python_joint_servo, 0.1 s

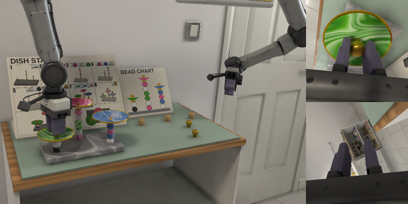R joints 3 52 -59 106 100 -71 -22, 127 -189 970, -64 63 -44, 31 -31 -90, 26. L joints 11 88 -103 99 -9 -12 -157, 29 571 928, 0 0 -100, 97 23 0, 24. Torso joints 775. Base. Camera -898 745 1304, 84 -46 -29, -46 -88 5
right.servo_j([0.044, 0.909, -1.038, 1.844, 1.744, -1.231, -0.387])
right.gripper.move(0.026)
left.servo_j([0.184, 1.530, -1.790, 1.735, -0.161, -0.203, -2.738])
left.gripper.move(0.024)
torso.move(0.775)
base.move(0.000, 0.000, 0.000)

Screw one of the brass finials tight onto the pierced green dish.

left.servo_j([0.187, 1.532, -1.792, 1.735, -0.156, -0.201, -2.759])
left.gripper.move(0.039)
